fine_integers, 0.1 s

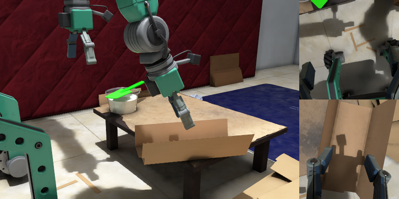R 540 -231 242, 41 -13 -90, -41 -91 -5, 59. L 399 35 357, 0 0 -100, 0 -100 0, 116. Camera 94 -726 490, 55 78 -29, 82 -57 0
54011,-23084,24225,29550,-6536,6796,5897,39946,3494,35695,-31407,-9,9,11599

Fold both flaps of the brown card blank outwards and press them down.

55296,-23631,20625,29560,-6515,6791,5897,39958,3471,35665,-31405,-7,5,11600
